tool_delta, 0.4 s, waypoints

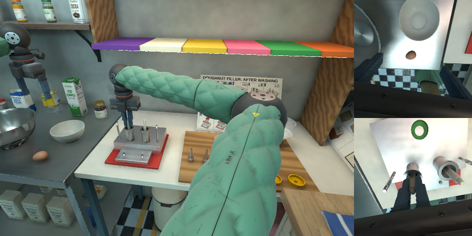R -205 409 683, 0 100 0, 99 0 -14, 11. L -555 280 689, 0 100 0, 95 0 -32, 110. Base. Camera 551, 0 49 87, 100 -1 0

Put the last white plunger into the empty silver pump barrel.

R500500501500500500515 L500500500 B500500500
